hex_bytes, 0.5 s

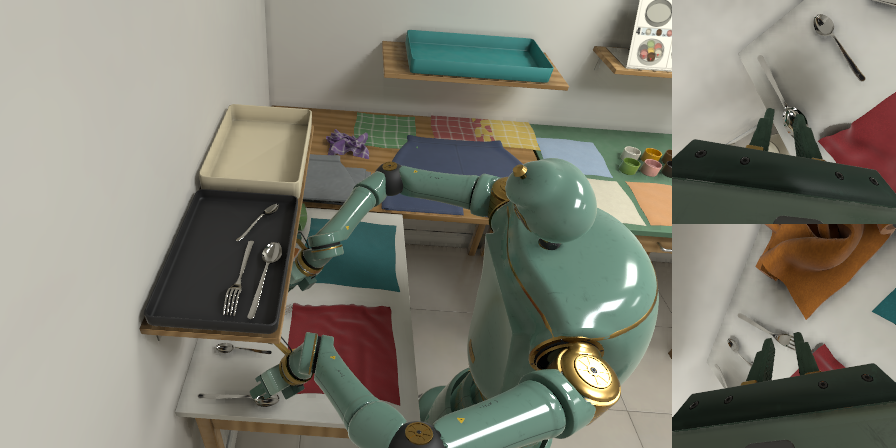R -96 959 768, -54 84 -3, 59 41 69, 28. L -112 964 501, -56 83 8, 65 38 66, 28. Base. Camera 1028, 4 68 73, 100 -5 0

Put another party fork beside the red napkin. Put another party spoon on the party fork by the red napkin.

7D475C8BF8587CF3ABBF78457DE8A882B7AB47EBF7800800800
